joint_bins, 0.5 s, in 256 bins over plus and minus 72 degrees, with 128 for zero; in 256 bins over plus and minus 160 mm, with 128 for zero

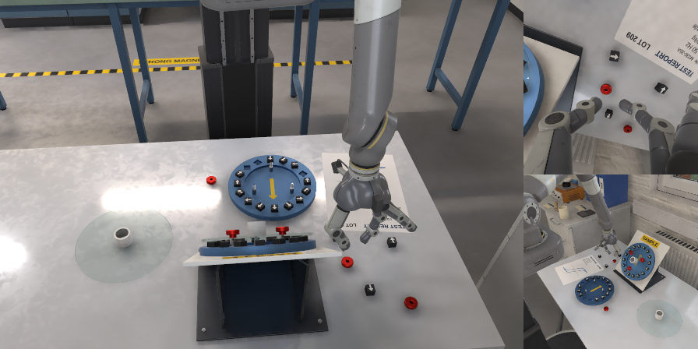R joints -24 68 -10 95 30 12 -115, 614 149 824, 16 0 -99, -18 98 -3, 28, tips 0 -27 176, 30 125 157, 0 25 178, -30 125 156. Torso joints 959. Base. Camera 1176 -184 1600, -71 15 -69, 20 98 1

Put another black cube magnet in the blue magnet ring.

124 141 117 102 132 144 148 48 128 128 128 128 128 128 128 128 128 128 128 128 128 128 128 128
